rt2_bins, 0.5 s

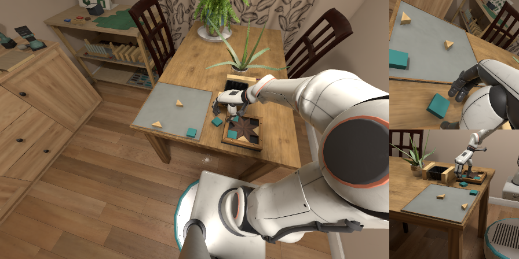R 487 146 74, -1 -1 -100, 53 85 -2, 55, tips 21 29 176, 33 105 178, 9 104 178, -14 57 94, -31 55 84. Base. Camera 7 175 668, 50 14 -85, 27 -96 0

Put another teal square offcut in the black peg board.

0 128 134 123 128 128 127 153 128 128 128 128 128 128 128 128 128 128 128 128 128 128 128 128 128 128
